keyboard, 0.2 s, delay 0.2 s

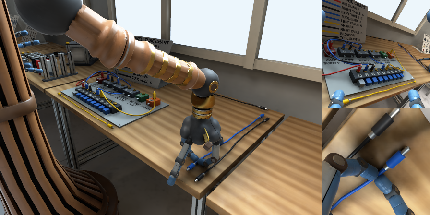R 122 502 608, 0 100 0, -72 0 69, 0, tips 0 -9 164, 135 0 166, 0 10 164, -141 0 161. L -664 260 1171, 98 -2 19, 5 -95 -32, 195, tips 0 110 179, 110 0 179, 0 -109 179, -109 0 179. Camera 505, 0 44 90, 100 0 0

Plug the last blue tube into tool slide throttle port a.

R> r5 s1 index 4 0 -1 ring 2 0 1
